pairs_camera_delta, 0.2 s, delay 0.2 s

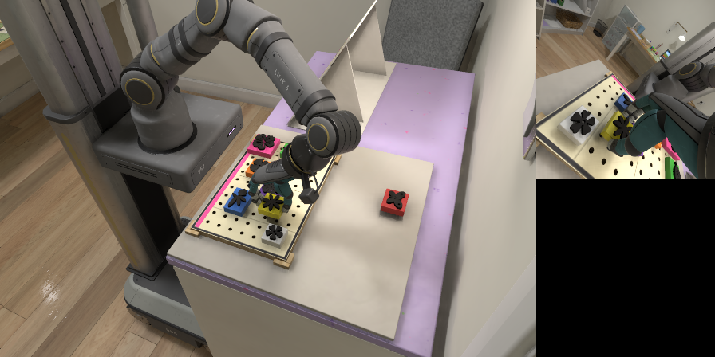R 7 48 731, 7 70 71, -91 -25 34, 39, tips 12 13 105, 18 64 105, 3 65 105. Camera 608, -7 -71 -70

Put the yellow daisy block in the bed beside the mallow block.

position x=-1 y=+7 z=+6 rotation rx=+0.0 ry=-0.3 rz=-0.3 grip=-14 thumb thumb_x=+1 thumb_y=+20 thumb_z=-4 index index_x=-1 index_y=-13 index_z=-3 middle middle_x=+0 middle_y=-7 middle_z=-2
